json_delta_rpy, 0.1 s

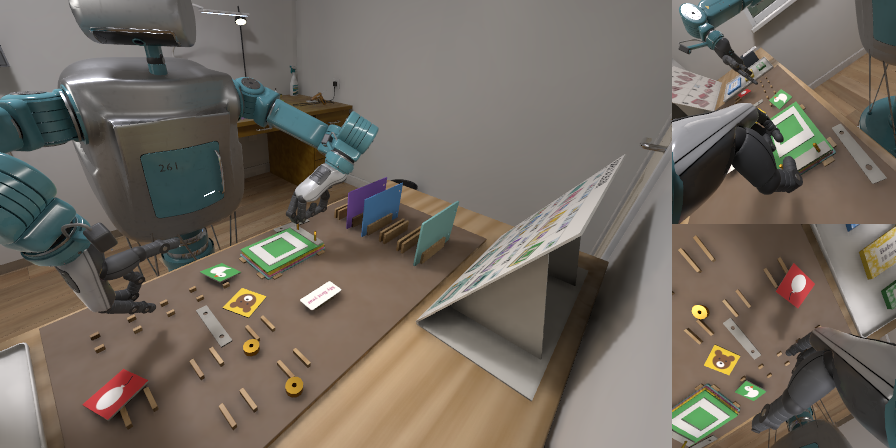R 542 -203 903, -24 84 -49, -4 -51 -86, 71, tips 15 -12 123, 16 104 124, 6 43 75. L 522 119 874, -18 2 -98, -2 100 3, 16, tips 17 -25 106, 17 -69 107, 6 -44 74. Base. Camera 987 -276 1230, -59 62 -52, 71 70 4

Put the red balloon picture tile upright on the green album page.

{"right": {"position": {"x": 1.2, "y": -0.9, "z": -0.2}, "rotation": {"roll": -1.0, "pitch": -0.2, "yaw": 0.0}, "grip": 0.65, "thumb": {"thumb_x": 0.1, "thumb_y": 11.3, "thumb_z": 2.1}, "index": {"index_x": -0.9, "index_y": -7.8, "index_z": 1.3}}, "left": {"position": {"x": 1.9, "y": 0.4, "z": 4.9}, "grip": 0.16}}
